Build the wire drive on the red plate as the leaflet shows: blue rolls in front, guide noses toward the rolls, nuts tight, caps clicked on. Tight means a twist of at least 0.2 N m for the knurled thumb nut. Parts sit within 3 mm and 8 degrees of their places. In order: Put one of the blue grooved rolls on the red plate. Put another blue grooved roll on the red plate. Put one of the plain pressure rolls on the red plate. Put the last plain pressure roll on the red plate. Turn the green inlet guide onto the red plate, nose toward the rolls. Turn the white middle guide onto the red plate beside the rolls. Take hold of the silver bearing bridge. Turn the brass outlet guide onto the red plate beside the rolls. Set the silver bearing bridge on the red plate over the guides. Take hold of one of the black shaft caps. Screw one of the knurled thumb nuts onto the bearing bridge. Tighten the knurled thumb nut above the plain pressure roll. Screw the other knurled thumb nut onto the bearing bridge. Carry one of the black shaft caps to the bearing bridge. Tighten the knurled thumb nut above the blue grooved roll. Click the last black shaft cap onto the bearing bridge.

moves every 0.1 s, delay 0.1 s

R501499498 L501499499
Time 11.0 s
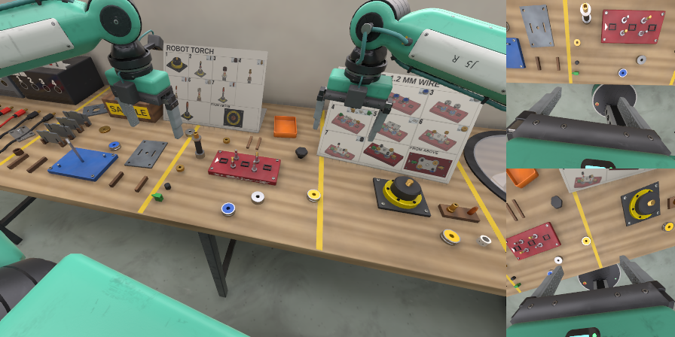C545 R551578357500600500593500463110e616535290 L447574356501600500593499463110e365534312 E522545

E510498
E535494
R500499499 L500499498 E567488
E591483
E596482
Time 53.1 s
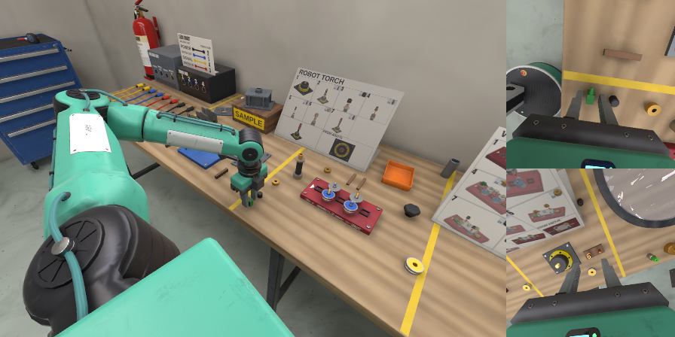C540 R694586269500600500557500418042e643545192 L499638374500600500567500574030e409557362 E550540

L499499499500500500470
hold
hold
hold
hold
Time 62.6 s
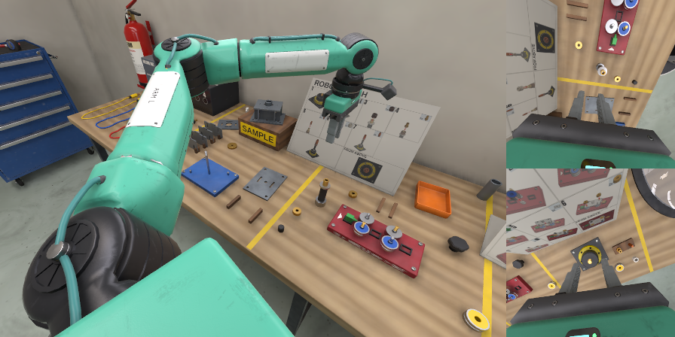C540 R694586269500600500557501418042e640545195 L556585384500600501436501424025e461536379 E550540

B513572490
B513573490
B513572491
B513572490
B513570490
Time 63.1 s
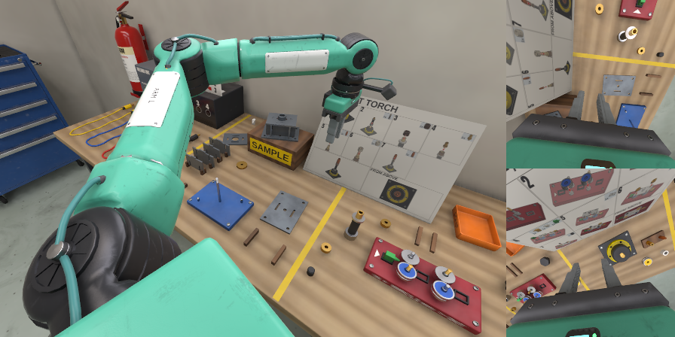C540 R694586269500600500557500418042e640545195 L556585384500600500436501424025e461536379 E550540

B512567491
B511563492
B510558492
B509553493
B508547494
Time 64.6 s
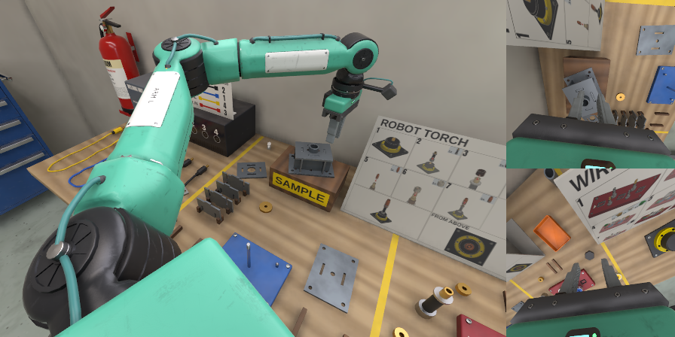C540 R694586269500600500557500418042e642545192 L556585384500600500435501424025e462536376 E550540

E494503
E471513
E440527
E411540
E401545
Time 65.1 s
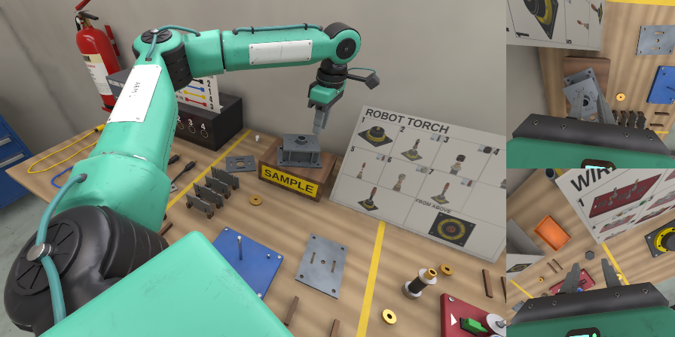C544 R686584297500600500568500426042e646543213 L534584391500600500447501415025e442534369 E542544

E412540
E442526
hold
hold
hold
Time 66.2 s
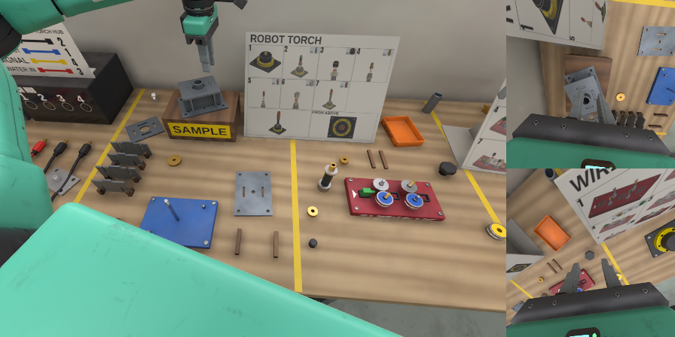C553 R650581361499600500589500455042e642540268 L469581398501600500491501400025e393532341 E521553

L455499526500472497500e486503492
L451499528501469497500
L451499529502468497503
L451499529502469497500
L451499529502469497500
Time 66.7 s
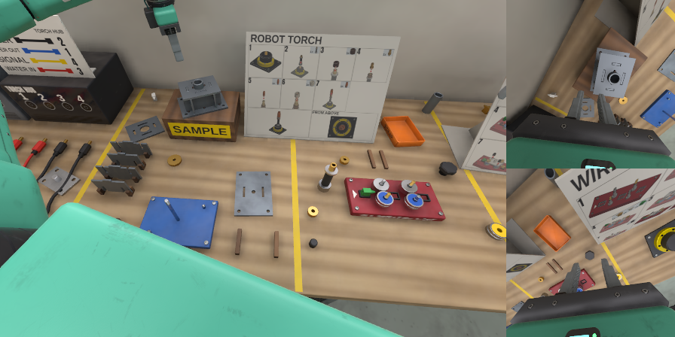C553 R650581361500600500589500455042e642540268 L444580413507600504544500410028e385535336 E521553

L451499529502469497500e496501497
L451500529503469498500
L452503529504469499500
L454510527504469499503
L461525523504469499500
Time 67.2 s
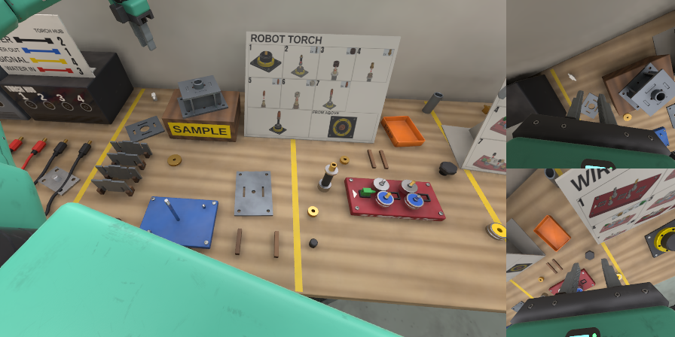C553 R650581361500600500589500455042e642540268 L419582429507599512586500448031e383537334 E521553

L469539518504469499500e501512503
L479549512504469499500e501513504
L486553508504469500500
L492555504504470500500
L495554502504471501500
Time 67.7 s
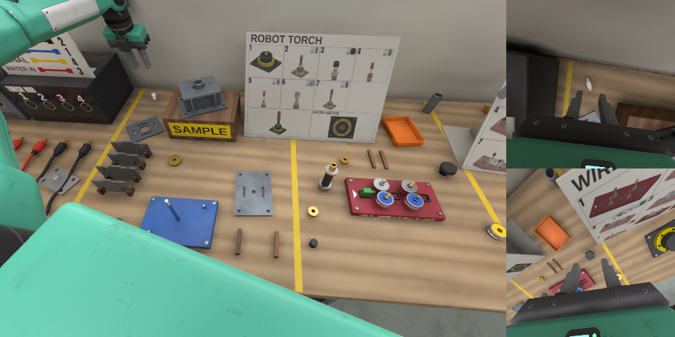C554 R650581361500600500589500455042e642540268 L408608436500598519600500503031e382545335 E521553

L497544500504476501500
L499533499503483500500e507508506
L500518499502491500500e506503504
L501506499e505503504
hold
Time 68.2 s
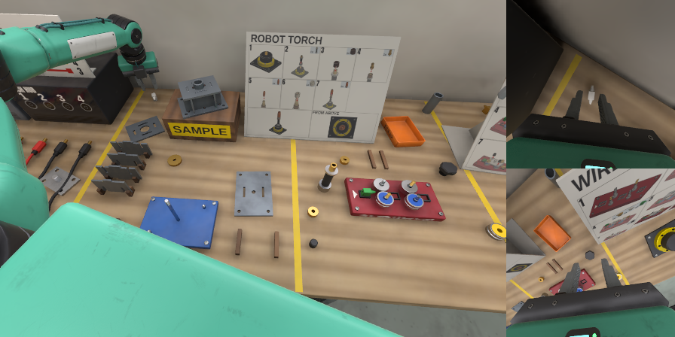C554 R650581361500600500589500455042e642540268 L407624437493597522596500529031e384549336 E521553

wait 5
L501498498
hold
hold
hold
L502506498500496500500
L503513498500493500500
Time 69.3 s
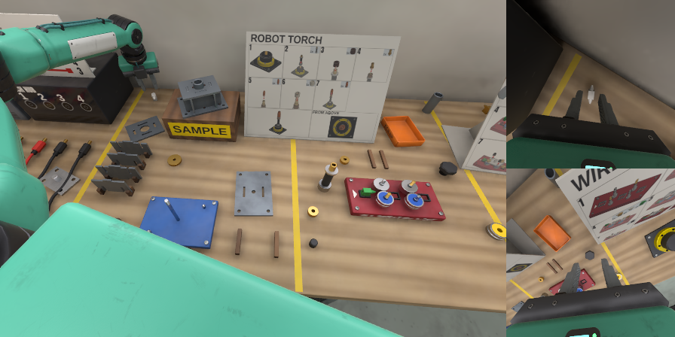C554 R650581361500600500589500455042e642540268 L407624436493597522596500529031e384549337 E521553

L503517498500494500500
L502515498
L501511498
L500507499
L500503499
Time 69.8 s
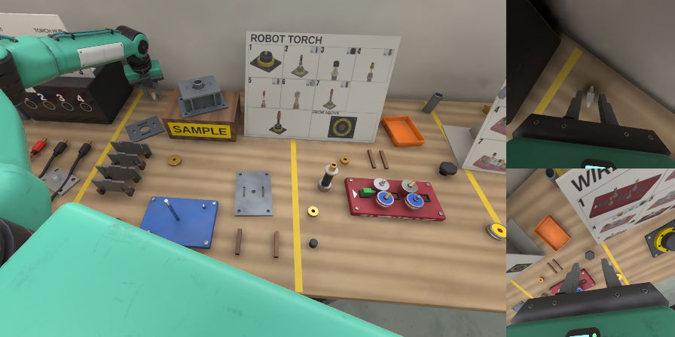C554 R650581361500600500589500455042e642540268 L408632436492597522593500536031e385552338 E521553

hold
hold
L500498499500500500469
hold
hold
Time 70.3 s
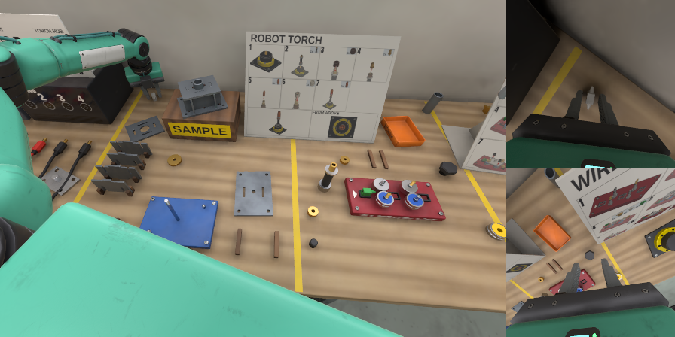C554 R650581361500600500589500455042e642540268 L408632436492597521593500536017e385552338 E521553

hold
hold
hold
L500484498500501500500
L501468498500503500500
L502452498500506500500e496483496
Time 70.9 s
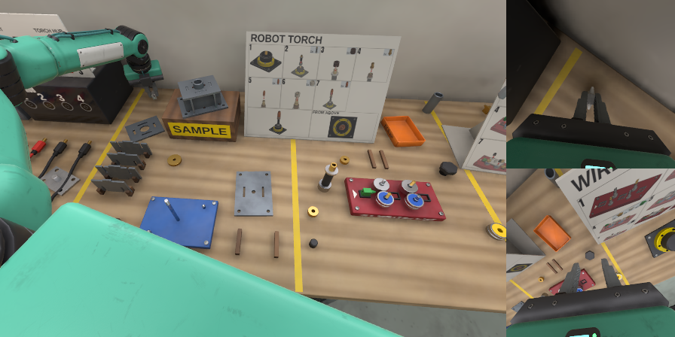C554 R650581361500600500589500455042e642540268 L408626436493597522594499534013e384550337 E521553

L503445498500510500500e496480495
L504440497500512500500e497481497
L507440496500512500500e498482496
L510442494499512500500e501482498
L514442491499512500500e501483497
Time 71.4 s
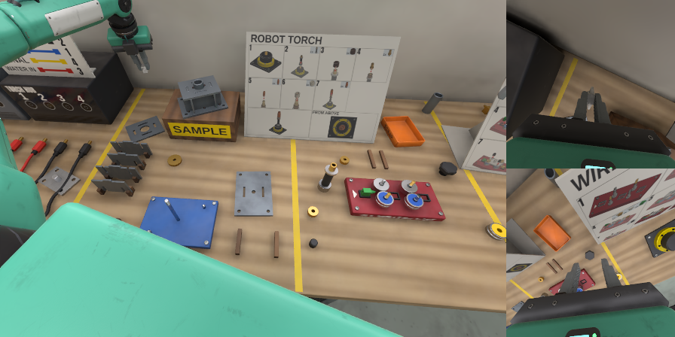C554 R650581361500600500589500455042e642540268 L411597435497597523599499514013e381540333 E521553

L522447486500512500500e501484498
L530455482500512500500e502486499
L540471476500512500500e502490500
L548486472500512500500e501494499
L552496470500513500500e503497502
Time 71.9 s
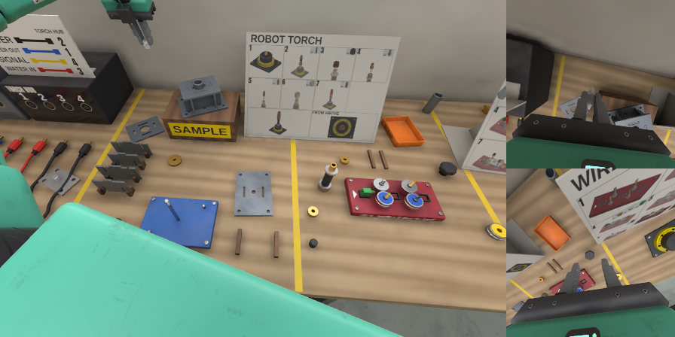C553 R650581361500600500589500455042e642540268 L428578425502597524600500492013e379534331 E521553

L552499469499513500500e506496504
L552500469499512500500
L552499469500512500500
L553499469500512500500
L552499469499512499500e515494510
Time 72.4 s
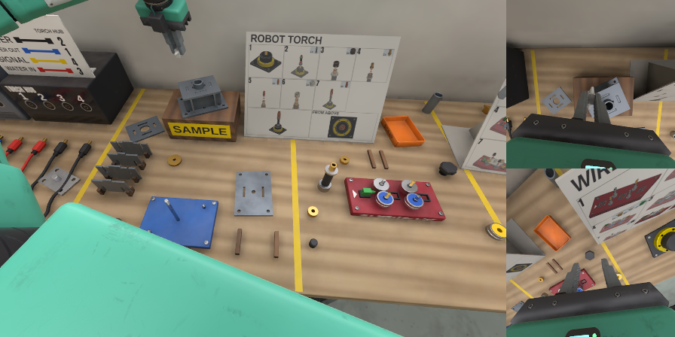C553 R650581361500600500589500455042e642540268 L455578409506597523595501470013e383533333 E521553

L552500469499513499500e517493511
L551499469500513500500e520492512
L551499469500512500500e523493514
L551499469500512500500e526493515
L552499469500512499500e528493515
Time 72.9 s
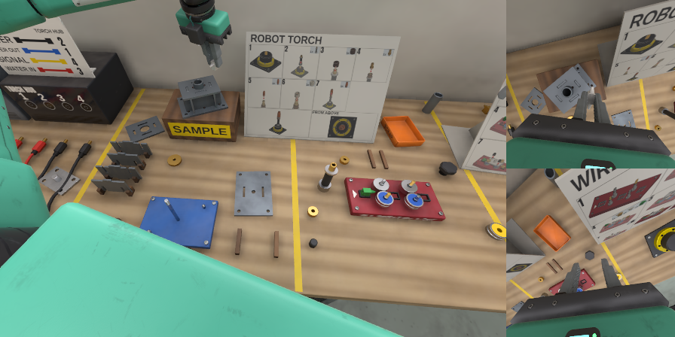C553 R650581361500600500589500455042e642540268 L482578393511597520586501450013e393529339 E521553

L552500469500512499500e531493515
L551499469500512500500e534493515
L551499469500513500500e536494515
L551499469499513500500e538494514
L551499469499512499500e540495513
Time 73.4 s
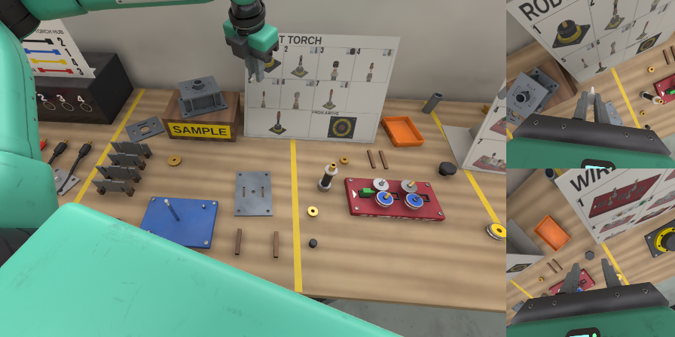C553 R650581361500600500589500455042e642540268 L509578377515597517573501431013e410524346 E521553

L550499470500512499500e542495511
L550499469500512500500e544495510
L551499469500512500500e546497509
L551499469500512499500e547498507
L550500469500513499500e548499504
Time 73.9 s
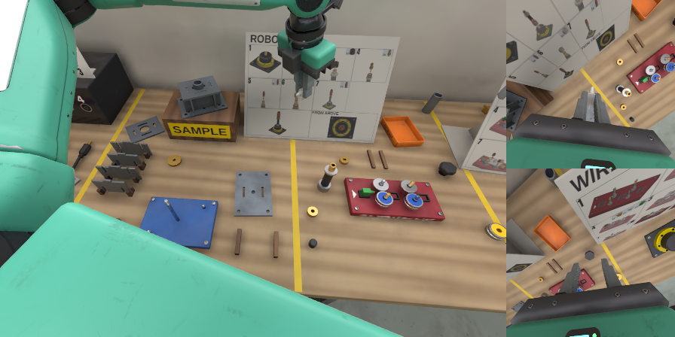C553 R650581361500600500589500455042e642540268 L536579361518597513556501417013e432522351 E521553

L550498469500513499500e549499502
L550499469500512500500e551501500
L550499469500512500500e551502498
L550500469500512499500e551503495
L550499470501512499500e551504492
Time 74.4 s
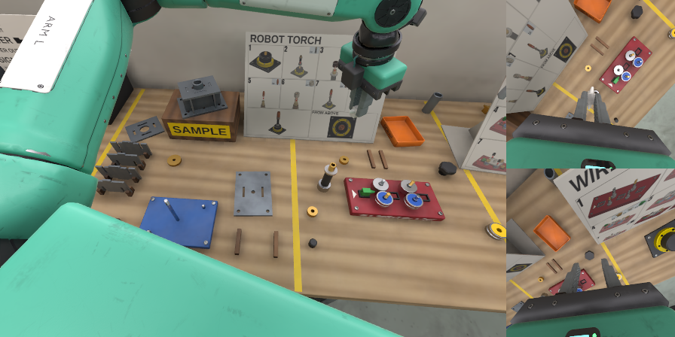C553 R649581361499600500589501455042e642540268 L563579345520598508536500407013e458521350 E521553

L550499470501512499500e552505489
L549501470500512499500e550508488
L545512471500513499500e548513488
L540525475500512500500e543521489
L529540481500512500500e533528493
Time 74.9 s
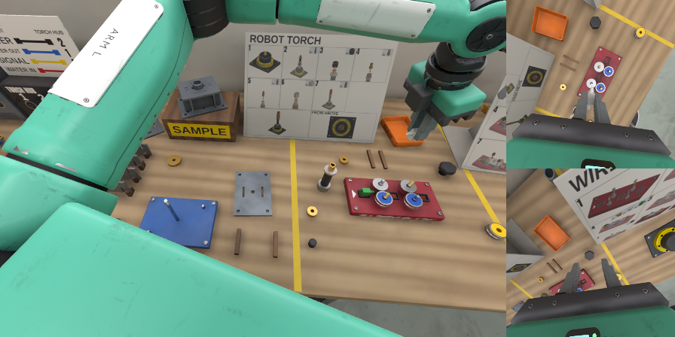C553 R649581361499600500589501455042e642540268 L588584330522598504515501401013e484526344 E521553

L519550487500512499500e524532497
L510553492500512499500
L505550495500511499500
L501541498500508500500
L499529498500505500500
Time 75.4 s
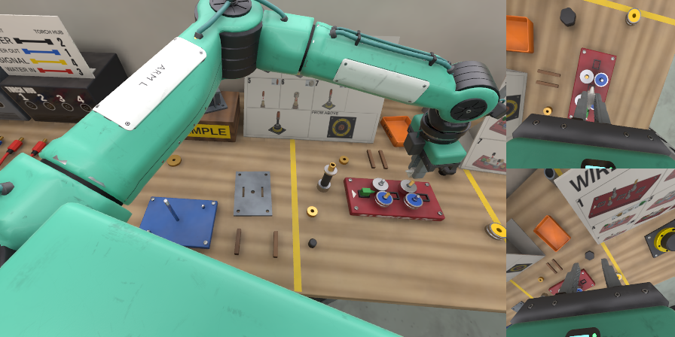C553 R649581361499600500589500455042e641540268 L594609326522597499495500400013e491542344 E521553

L499515499500503500500
L498505499
hold
hold
L499499500
hold
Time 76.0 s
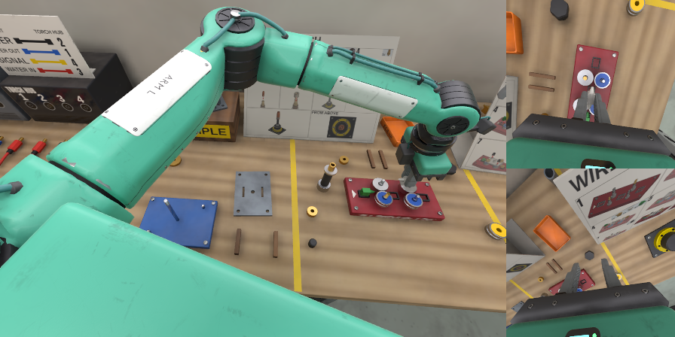C553 R649581361499600500589501455042e642540268 L595614326522598499492500400013e491544344 E521553

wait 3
L498499499
L497499500
L497499500
Le501497499
hold
L499499499
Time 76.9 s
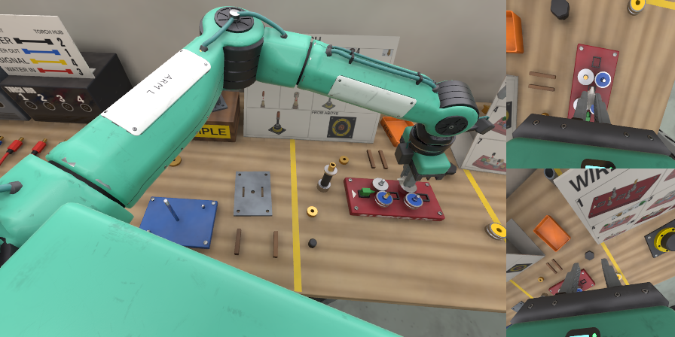C553 R649581361499600500589501455042e642540268 L594614326522598499492500400013e491543344 E521553

L499501499
L497508497
L495516495500499499500
L496522495
L498522498
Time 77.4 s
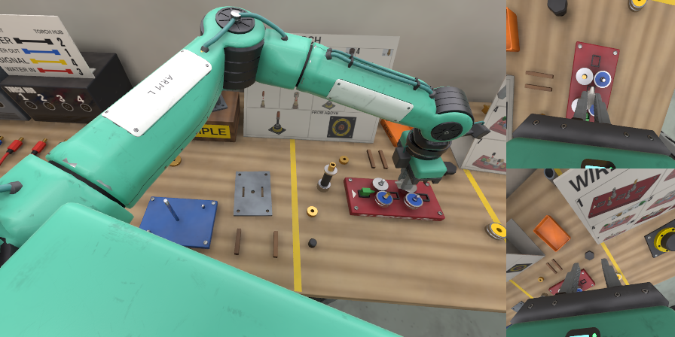C553 R649581361499600500589501455042e641540268 L593618325523597499493500400013e491546344 E521553

L499516499
L499509500
L498504500
L498502500
hold
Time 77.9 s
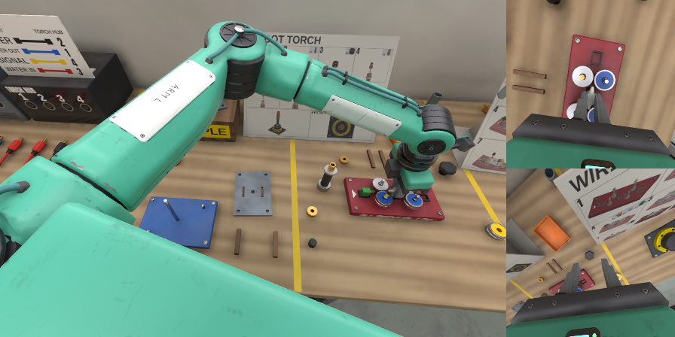C553 R649581361499600500589501455042e641540268 L593625325523597499493500400013e491550344 E521553

hold
L499499499
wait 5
L501502499
L502504499
L501506499
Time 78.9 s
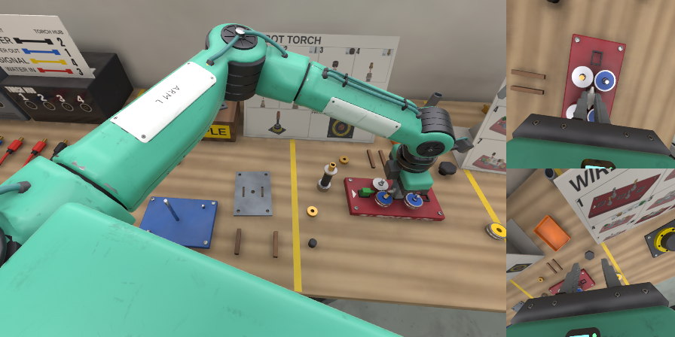C553 R649581361499600500589501455042e642540268 L594626325523597499493500400013e492551344 E521553

L499506499
hold
hold
hold
L499502499500500501512
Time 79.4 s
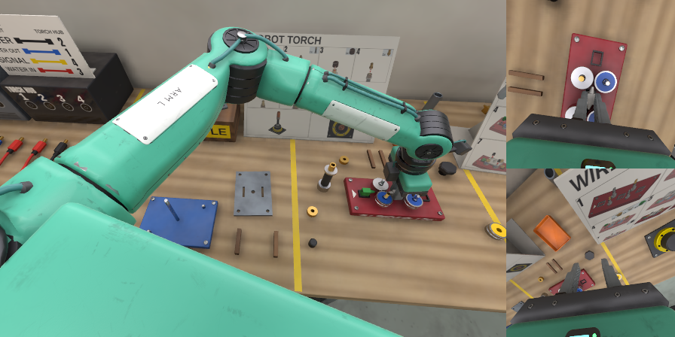C553 R649581361499600500589501455042e642540269 L594627325523597499493500400013e492552344 E521553

hold
L499501500
hold
hold
hold
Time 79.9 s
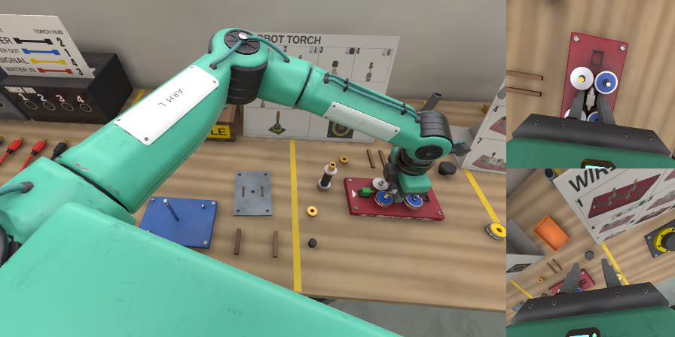C553 R649581361499600500589501455042e642540268 L594628325522598499493500400025e493552344 E521553

hold
L499484499e499492500
L498468499e499481500
L497453499e495475501
L493446499e494472501
L483445501500501501500
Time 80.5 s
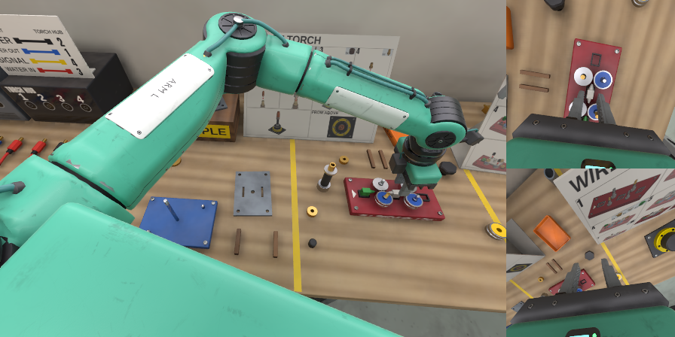C553 R649581361499600500589501455042e641540268 L593614325522597499493500400025e490541344 E521553

L470453502
L456468503500500502500
L446482503500500502500e456484514
L441492504500501502500
L440497504
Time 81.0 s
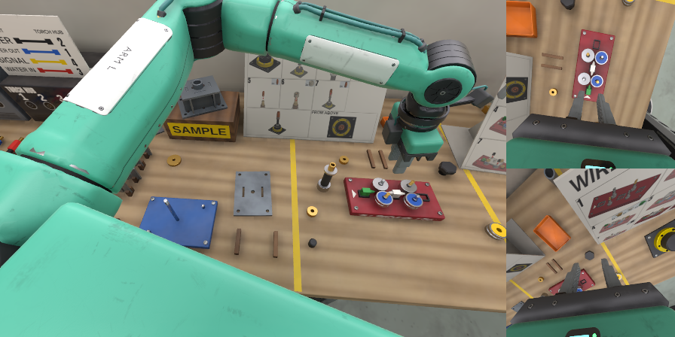C553 R649581361499600500589501455042e642540268 L573597326520598500492501400025e470531351 E521553

L439501504499500502500
L439501504500500502500e448498507
L439500504500501502500e446497504
L439500504500501502500e444499501
L439501504499501502500e444502498
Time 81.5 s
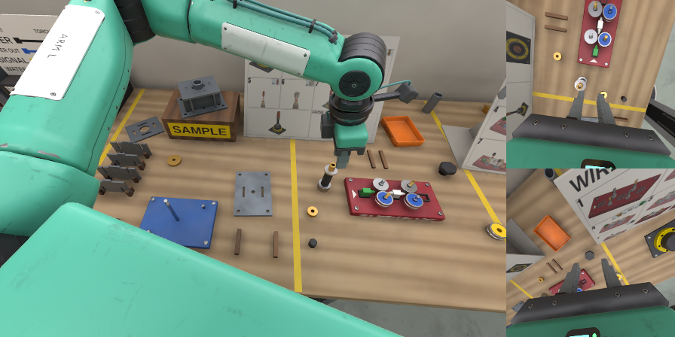C553 R650581361499600500589501455042e642540268 L543596329518598500491501400025e441529354 E521553

L439501504499500502500
L439500504500500502500
L439500503500501503500
L439500503
L439501504e440506477
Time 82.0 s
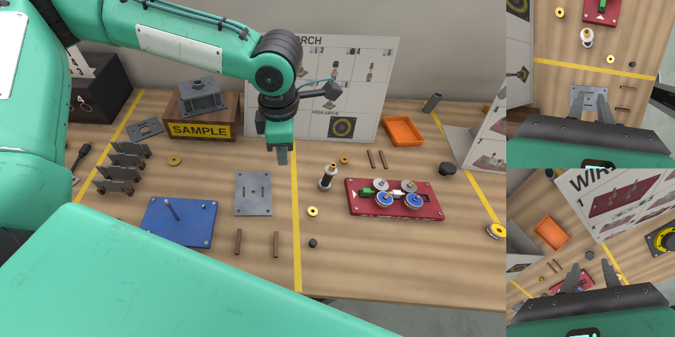C553 R650581361499600500589501455042e642540268 L512596331515599499490501400025e409532348 E521553

L439501504500500502500e440507473
L440500504
L440500503500501503500
L440501504500501503503
L440501504
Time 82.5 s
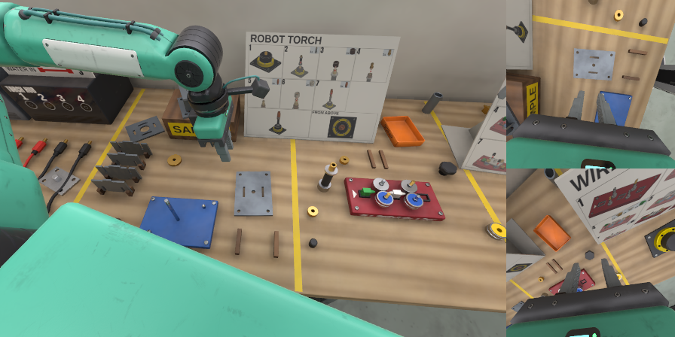C553 R650581361500600500589500455042e642540268 L481596334512599500489501401027e378538331 E521553

L440500504499500502500
L440500504
L440500503500501502500
L440500503500501503500
L440500504
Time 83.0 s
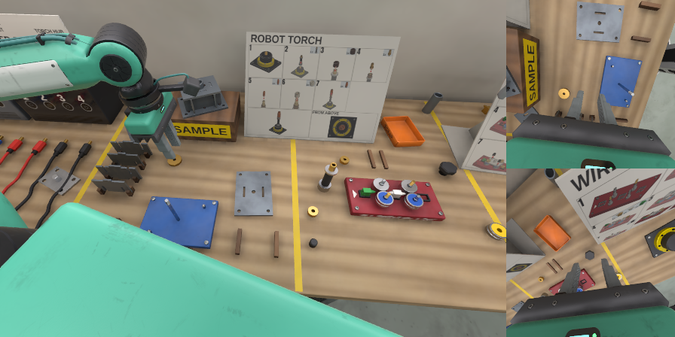C553 R650581361500600500589500455042e642540269 L450597337510599500488501401028e355550303 E521553

L440501504500500502500
L440501504500500502500e483522450
L441500504500501503500e488522457
L440500505
L440500504500500502500
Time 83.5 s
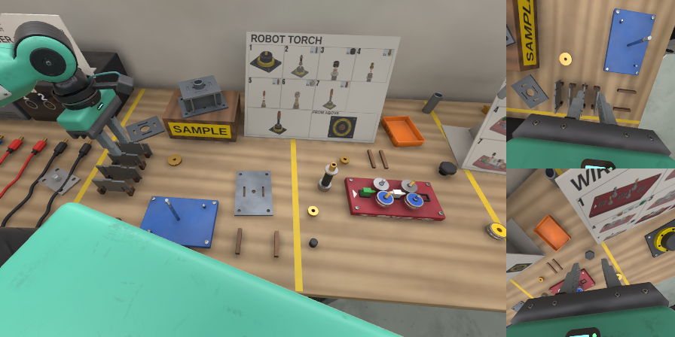C553 R650581361500600500589500455042e642540269 L419597340507600500487501401028e346562277 E521553

L440500504500500503500
L440500504
L440500504500501502500
L440501504501501502500e498492474
L440504504501500503500
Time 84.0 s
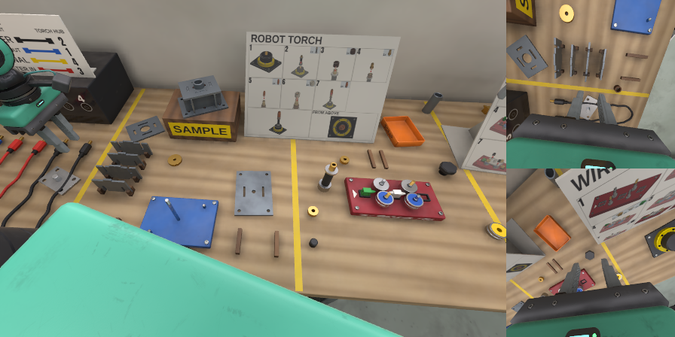C553 R650581361500600500589500455042e642540269 L388597342505600500487500401028e344564260 E521553

L446516503500500503500
L453530503
L466543502500501502500e500501490
L478550501501501503500e500501493
L489545500e500500498
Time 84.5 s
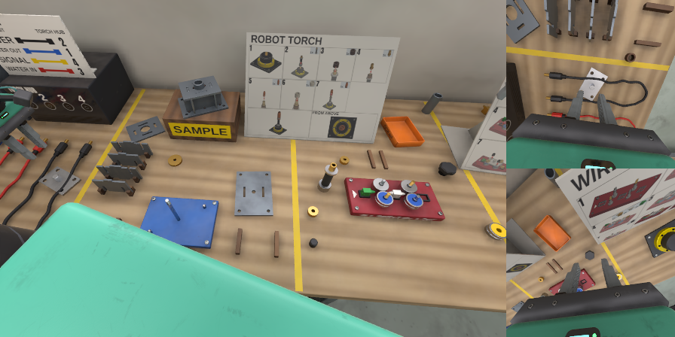C553 R650581361500600500589500455042e642540269 L365611344502600500486500401028e344563253 E521553

L495534499e500499501
L499519499
L500508499
hold
hold
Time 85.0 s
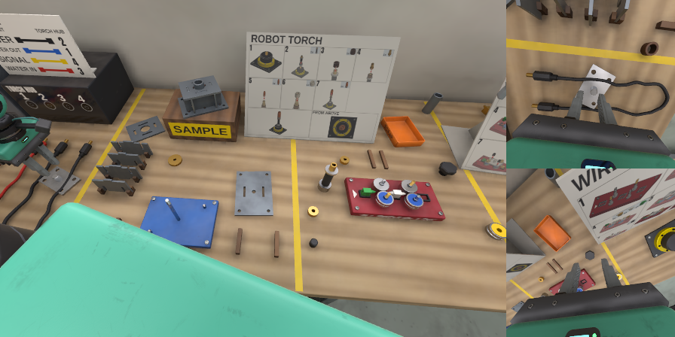C553 R650581361500600500589500455042e642540269 L363624345500600500486500401028e344563252 E521553

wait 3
L502499499
hold
L502499498
hold
hold
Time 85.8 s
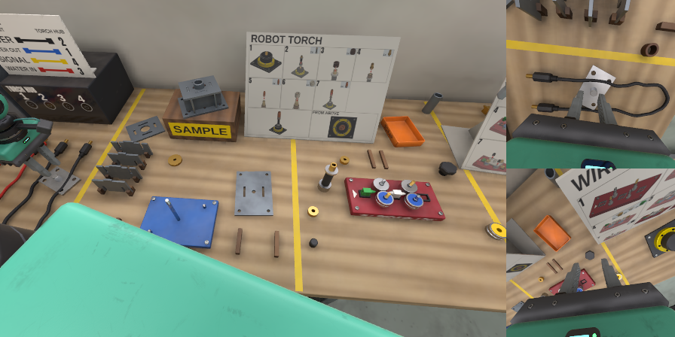C553 R650581361500600500589500455042e642540269 L364624344500600501486501401028e344563252 E521553

L499506496
L497513493
L498516494
L499515497
L500513498e500502502
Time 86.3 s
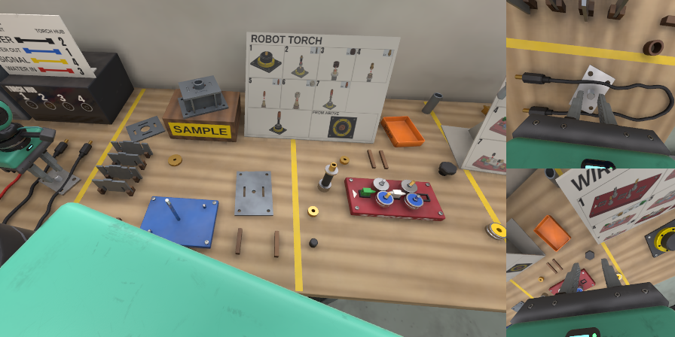C553 R650581361500600500589500455042e642540269 L363630343500600500486500401028e344562251 E521553

L500509499e500502502
Le500501503
hold
hold
L501499499500500500472
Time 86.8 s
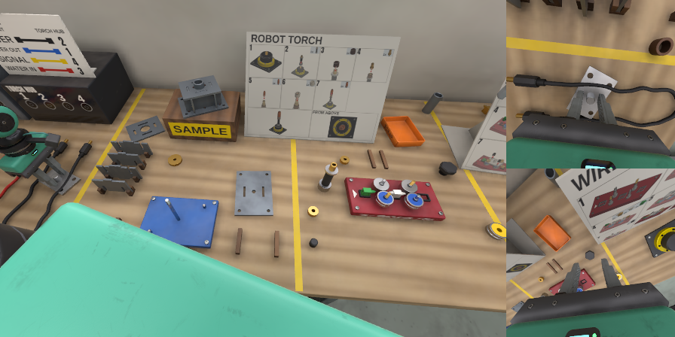C553 R650581361500600500589500455042e642540269 L363633343500600500486501401028e344563252 E521553

hold
hold
hold
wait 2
L500495499501500506500
L499491499501500512500
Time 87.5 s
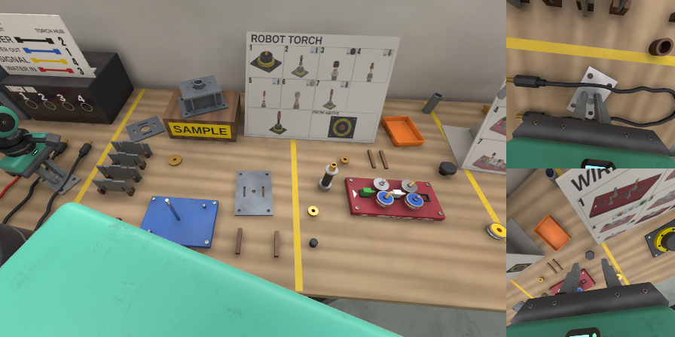C553 R650581361500600500589500455042e642540269 L363633343498600501486500401015e345563252 E521553

L498489500501500515500
L497489500501500515500e499496507
L495490499502500515500
L493491499502500515500
L493491499501500515500
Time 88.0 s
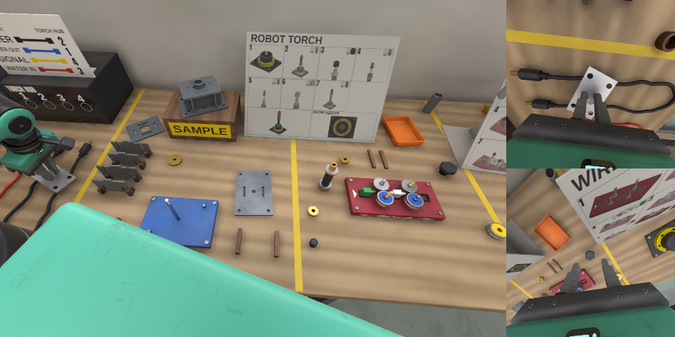C553 R650581361500600500589500455042e642540269 L360628343471596503486499401015e344560254 E521553

L493491500501500515500
L493492500501500515500
L493493500501500515500
L493494499501500511500
L492495499500500507500e500501504
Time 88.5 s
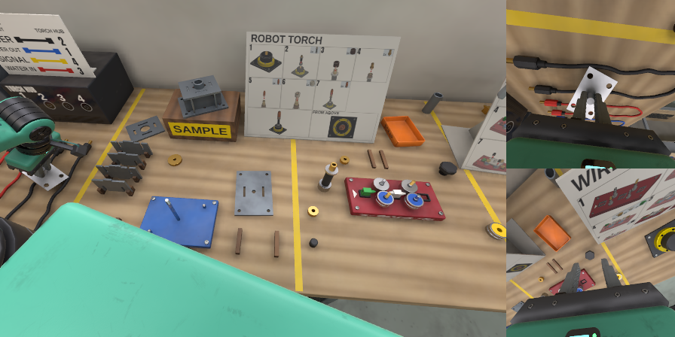C553 R650581361500600500589500455042e642540269 L357625343448585505487497401015e344556259 E521553

L492497499500500503500
L493498499
L495498499
L497497499
L499494500
